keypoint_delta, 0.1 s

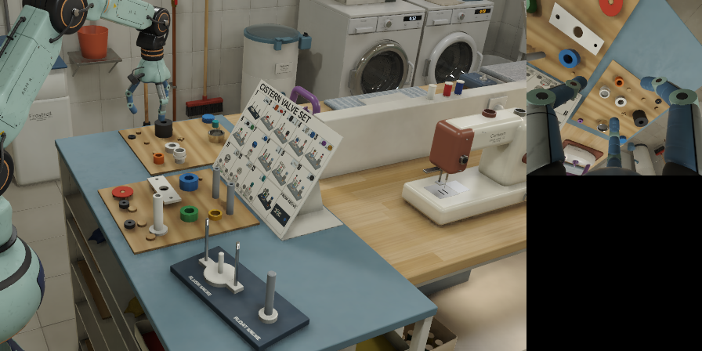R -263 700 1624, -1 100 -1, -57 0 82, 86, tips 0 -52 147, 44 25 147, -44 25 147. Base. Camera 902, 3 48 88, 100 -6 0

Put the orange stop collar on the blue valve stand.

R502538529498500511504500493t500505500i496497500m504498500
